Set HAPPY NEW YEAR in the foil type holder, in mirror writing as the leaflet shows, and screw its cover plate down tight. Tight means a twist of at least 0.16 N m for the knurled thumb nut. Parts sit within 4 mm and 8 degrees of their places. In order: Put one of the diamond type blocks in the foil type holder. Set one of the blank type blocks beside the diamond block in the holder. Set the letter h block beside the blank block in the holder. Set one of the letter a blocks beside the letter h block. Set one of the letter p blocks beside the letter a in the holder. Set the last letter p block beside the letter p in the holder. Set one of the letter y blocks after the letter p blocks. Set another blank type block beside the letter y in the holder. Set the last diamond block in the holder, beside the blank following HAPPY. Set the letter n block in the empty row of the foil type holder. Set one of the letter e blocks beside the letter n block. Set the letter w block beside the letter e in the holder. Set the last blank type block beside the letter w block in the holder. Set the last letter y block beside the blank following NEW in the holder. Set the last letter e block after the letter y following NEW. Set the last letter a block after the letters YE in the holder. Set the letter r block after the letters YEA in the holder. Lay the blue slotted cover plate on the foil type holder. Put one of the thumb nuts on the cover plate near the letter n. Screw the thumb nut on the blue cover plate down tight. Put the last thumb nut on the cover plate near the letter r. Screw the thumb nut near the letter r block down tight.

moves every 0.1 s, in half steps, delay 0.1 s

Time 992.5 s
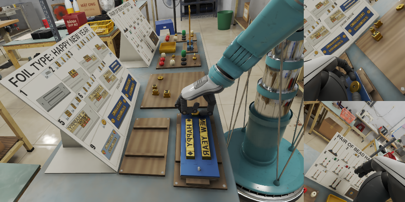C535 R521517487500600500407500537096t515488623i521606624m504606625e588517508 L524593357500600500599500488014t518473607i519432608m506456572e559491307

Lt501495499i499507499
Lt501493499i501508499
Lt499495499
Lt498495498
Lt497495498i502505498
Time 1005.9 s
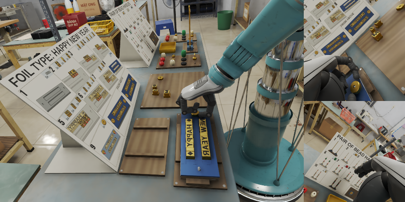C535 R521517487500600500407500537096t515488623i521606624m504606625e588517508 L524593357500600500599500488011t508471606i528434608m506456572e559490307

Li492500500
Lt505498499i497504499
Lt501495499i500507499
Lt500493499i501508499
Lt499495499i501506499
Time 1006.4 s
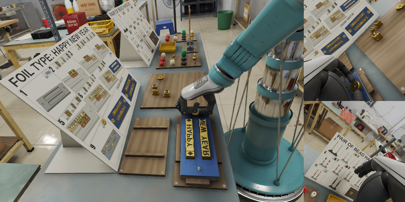C535 R521517487500600500407500537096t515488623i521606624m504606625e588517508 L524593357500600500599500488010t519471606i518435608m506456572e559490307

L500500500t498495499
L500500500t497495498i503505498
Lt495495498i504506498
Lt494494498i505506498
Lt494493499i504507498
Lt495493499i504508498
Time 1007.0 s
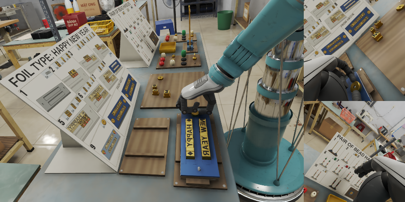C535 R521517487500600500407500537096t515488623i521606624m504606625e588517508 L524593357500600500599500488008t514469606i523437609m506456572e559490307

Lt496492499
hold
Lt495499500i503500500
Lt493502500i504496500
Lt495503500
